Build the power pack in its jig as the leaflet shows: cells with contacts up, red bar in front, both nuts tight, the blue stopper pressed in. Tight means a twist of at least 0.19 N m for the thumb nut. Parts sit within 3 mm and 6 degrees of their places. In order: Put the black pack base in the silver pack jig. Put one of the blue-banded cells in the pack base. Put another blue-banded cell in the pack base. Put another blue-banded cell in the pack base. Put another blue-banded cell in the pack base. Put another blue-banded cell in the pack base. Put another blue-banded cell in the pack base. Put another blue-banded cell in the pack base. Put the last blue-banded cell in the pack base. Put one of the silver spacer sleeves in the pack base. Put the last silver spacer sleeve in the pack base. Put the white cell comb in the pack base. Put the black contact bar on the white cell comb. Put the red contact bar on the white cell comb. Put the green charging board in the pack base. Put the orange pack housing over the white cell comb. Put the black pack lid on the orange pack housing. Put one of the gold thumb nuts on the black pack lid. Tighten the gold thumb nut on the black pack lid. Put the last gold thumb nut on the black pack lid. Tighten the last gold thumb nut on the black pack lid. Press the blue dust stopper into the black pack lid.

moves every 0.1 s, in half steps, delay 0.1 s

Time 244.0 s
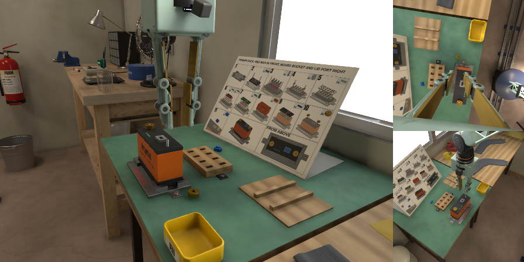C520 R487535380502600502413503451035e397377364

R517502477499464498500
R519502476499464498500
R519502476500464500500
R517502477500466500500
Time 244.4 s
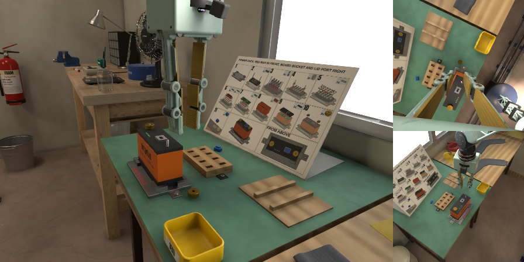C520 R491535374501600502429503429035e400379361

R516504480499466498500
R516508483499466498500
R513524482500470500500
R513544482500478500500
